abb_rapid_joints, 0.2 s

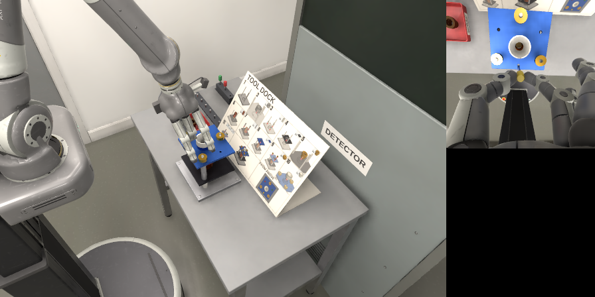R joints -43 17 -41 138 17 25 66, 449 21 1070, 15 -3 -99, 1 -100 3, 8, tips 0 -17 175, 30 94 176, 0 14 177, -30 98 175. Torso joints 915. Base. Camera 211 -651 1792, 31 58 -75, 88 -48 -1
MoveAbsJ [-43.4,16.6,-41.2,138.5,17.2,25.2,65.7], vmax, fine, tool0;
g_MoveTo 8.4;
Set_thumb [0.0,-17.4,175.1];
Set_index [30.3,94.4,175.8];
Set_middle [0.0,14.4,177.3];
Set_ring [-30.3,98.0,175.4];
Set_torso [914.8];
Set_base [0.0,0.0,0.0];

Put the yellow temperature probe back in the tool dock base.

MoveAbsJ [-43.6,17.6,-41.4,138.5,19.5,24.7,63.9], vmax, fine, tool0;
g_MoveTo 0.0;
Set_thumb [0.0,-1.8,168.1];
Set_index [30.3,94.5,175.8];
Set_middle [0.0,-10.2,165.3];
Set_ring [-30.3,97.7,175.5];
Set_base [-0.1,0.0,0.0];
